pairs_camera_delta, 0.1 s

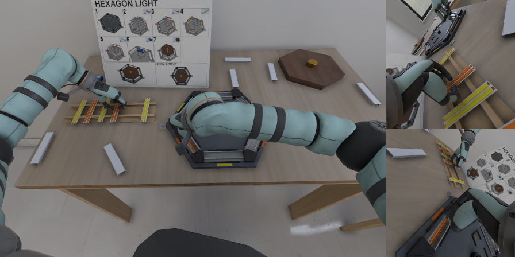R -37 24 540, 3 58 81, -65 -61 46, 0, tips 18 37 67, 15 40 104, 5 37 62. L -273 -71 648, 3 59 81, -100 3 2, 7, tips 15 -24 91, 16 -51 92, 5 -38 54. Base. Head 12 46. Camera 493, -3 -59 -81

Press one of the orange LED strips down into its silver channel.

R: position x=+0 y=+0 z=+0 thumb thumb_x=+1 thumb_y=+1 thumb_z=+0 index index_x=-1 index_y=+1 index_z=+1 middle middle_x=+0 middle_y=-1 middle_z=+0 | L: position x=+1 y=+0 z=-1 grip=-7 thumb thumb_x=-1 thumb_y=-4 thumb_z=-2 index index_x=+0 index_y=+4 index_z=-2 middle middle_x=+0 middle_y=+0 middle_z=+0 | base forward=+0 left=+0 turn_left=+0.0
